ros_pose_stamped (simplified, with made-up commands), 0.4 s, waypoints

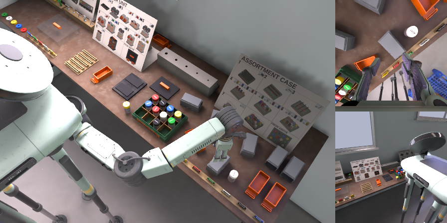R 550 -490 142, 0 1 -100, -69 -72 -1, 56. Base. Camera 64 -662 1143, 41 37 -83, 68 -74 0
pose: {position: {x: 0.5501, y: -0.4903, z: 0.1420}, orientation: {x: -0.928, y: 0.373, z: 0.003, w: 0.005}}
gripper: {position: 0.0555}
base: {forward: 0.0000, left: 0.0000, turn_left: 0.000}

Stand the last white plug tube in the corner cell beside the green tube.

pose: {position: {x: 0.5556, y: -0.5806, z: 0.1240}, orientation: {x: -0.927, y: 0.374, z: -0.001, w: -0.001}}
base: {forward: 0.0001, left: 0.0001, turn_left: 0.000}
